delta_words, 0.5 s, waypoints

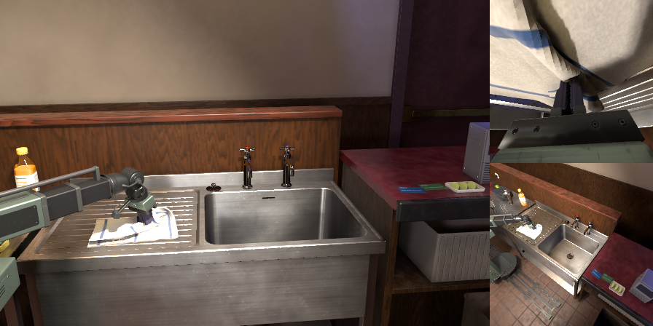R -364 661 1440, 17 95 25, -83 0 55, 4. Base. Camera 966, 0 30 95, 100 1 0

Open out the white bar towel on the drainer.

R right 1 away 1 ccw 1 open 22
